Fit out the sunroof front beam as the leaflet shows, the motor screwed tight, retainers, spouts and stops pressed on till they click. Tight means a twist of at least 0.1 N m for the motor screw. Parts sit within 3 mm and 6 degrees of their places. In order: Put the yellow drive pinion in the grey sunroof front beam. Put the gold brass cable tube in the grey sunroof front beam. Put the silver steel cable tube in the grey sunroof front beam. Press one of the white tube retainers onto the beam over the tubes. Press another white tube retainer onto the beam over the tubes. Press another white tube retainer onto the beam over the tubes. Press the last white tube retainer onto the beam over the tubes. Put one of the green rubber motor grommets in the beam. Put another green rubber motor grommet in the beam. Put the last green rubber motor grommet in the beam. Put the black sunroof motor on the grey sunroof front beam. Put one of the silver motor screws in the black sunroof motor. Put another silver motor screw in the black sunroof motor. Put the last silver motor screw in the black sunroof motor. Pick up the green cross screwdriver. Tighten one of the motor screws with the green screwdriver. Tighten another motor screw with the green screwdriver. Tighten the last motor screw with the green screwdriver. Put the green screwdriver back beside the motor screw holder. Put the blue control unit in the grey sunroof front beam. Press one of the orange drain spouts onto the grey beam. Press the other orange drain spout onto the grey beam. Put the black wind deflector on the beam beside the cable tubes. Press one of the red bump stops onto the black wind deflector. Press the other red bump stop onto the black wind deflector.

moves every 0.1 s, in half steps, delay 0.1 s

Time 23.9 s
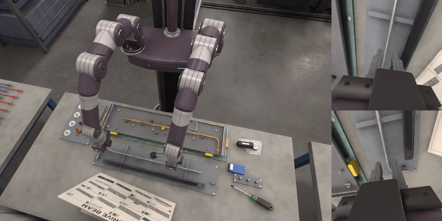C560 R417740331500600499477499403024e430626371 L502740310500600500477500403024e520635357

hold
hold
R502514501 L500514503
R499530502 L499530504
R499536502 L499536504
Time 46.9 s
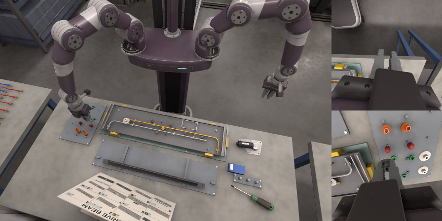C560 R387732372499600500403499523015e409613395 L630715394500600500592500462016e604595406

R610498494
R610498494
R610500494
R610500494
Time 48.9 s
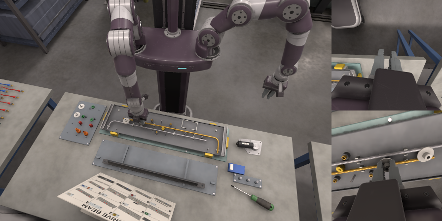C560 R460737367500600500403500523015e458612381 L630715394500600500592500462016e604595406

R498508503
R499506502499500502500
hold
R499500502
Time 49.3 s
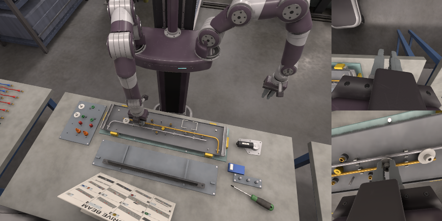C560 R459739367500600500403500523015e458614381 L630715394500600500592500462016e604595406

hold
hold
R499504502
R499510502
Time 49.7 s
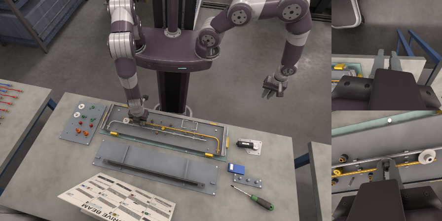C560 R459739367499600500403499523015e458614381 L630715394500600500592500462016e604595406

R499514502
R499512502
R499514502
R499516502
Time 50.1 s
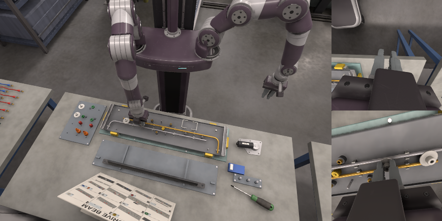C560 R459741367499600500403499523015e458616380 L630715394500600500592500462016e604595406

R499512502
R500506503
R500500503
R500496503
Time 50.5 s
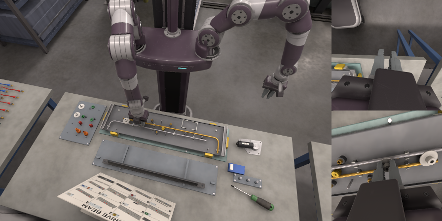C560 R459741367499600500403499523015e458616380 L630715394500600500592500462016e604595406

hold
R500494503
hold
hold
R499498502
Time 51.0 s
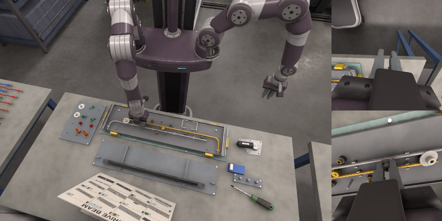C560 R459741367499600500403499523015e458616381 L630715394500600500592500462016e604595406

hold
hold
hold
hold
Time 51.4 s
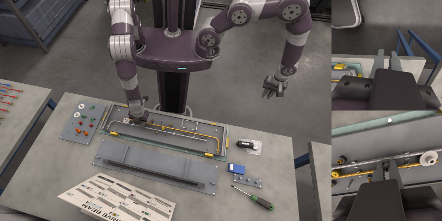C560 R459741367499600500403499523015e458616380 L630715394500600500592500462016e604595406

hold
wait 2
R499498502500500500510
R499498502500500500508
hold
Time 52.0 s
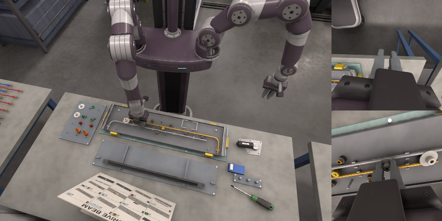C560 R459741367499600500403499523025e458616380 L630715394500600500592500462016e604595406

hold
R495494504500500500505
R488470503
R475452503
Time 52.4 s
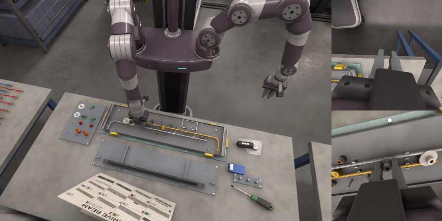C560 R459741367499600500403499523028e458615381 L630715394500600500592500462016e604595406

R442462506
R413480509
R399494510
R396498511
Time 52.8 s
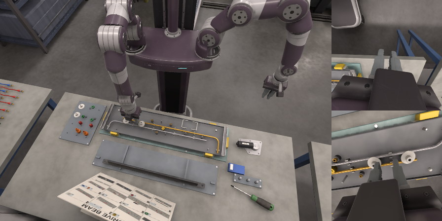C560 R448733368499600500403500523028e448608383 L630715394500600500592500462016e604595406

R396500514
R398498515
R397498516500500500500
R395498518
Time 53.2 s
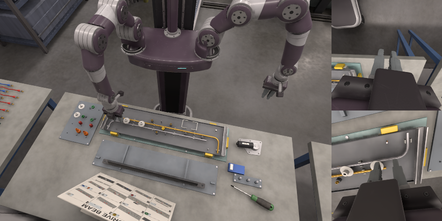C560 R425733370500600500403500523028e430608385 L630715394500600500592500462016e604595406

R396500521
R398500525
R400500529
R400498529
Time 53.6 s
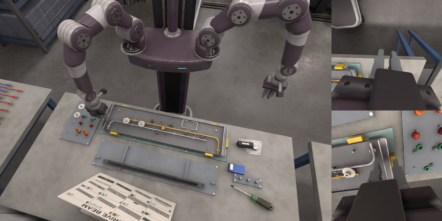C560 R403733374501600500403501523028e415610392 L630715394500600500592500462016e604595406

R400498532
R399500533
R400500534
R402500536
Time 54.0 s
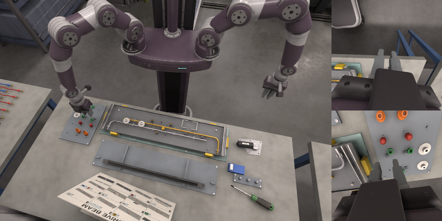C560 R381733381501600500403501523028e402613400 L630715394500600500592500462016e604595406

R405506535
R412514533
R438532525
R463548515
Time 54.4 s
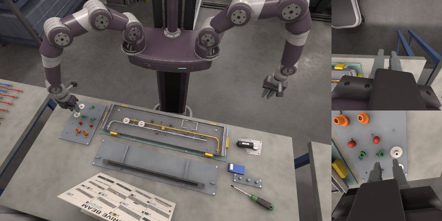C560 R360735388501600500403501523028e392619407 L630715394500600500592500462016e604595406

R484544508
R495530504
R499514502
R502504501
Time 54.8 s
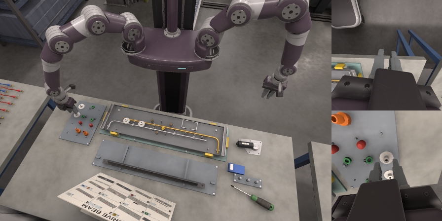C560 R355744389500600500403500523028e388628408 L630715394500600500592500462016e604595406

hold
hold
hold
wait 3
R501518498
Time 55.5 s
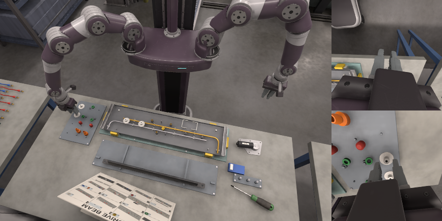C560 R356744389500600500403500523028e388629408 L630715394500600500592500462016e604595406

R501538498
R502538501
R500528503
R500514503
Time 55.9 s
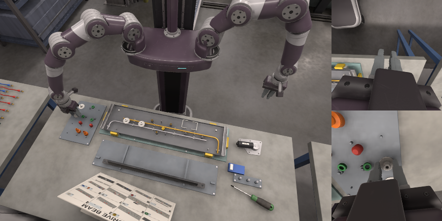C560 R356751389500600500403500523028e388634407 L630715394500600500592500462016e604595406

hold
hold
R502500501500500500472
hold
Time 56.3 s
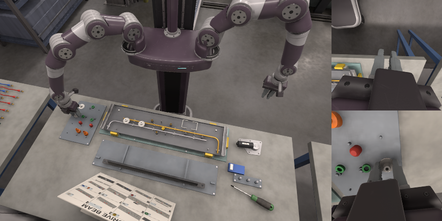C560 R356752389500600500403500523025e388636407 L630715394500600500592500462016e604595406

hold
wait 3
R500476500
R500450500
R504426498
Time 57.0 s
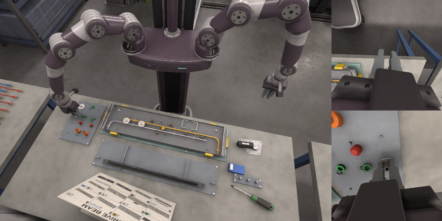C560 R356751389500600500403500523015e388634407 L630715394500600500592500462016e604595406

R514414498
R544428488
R576456480
R592478475
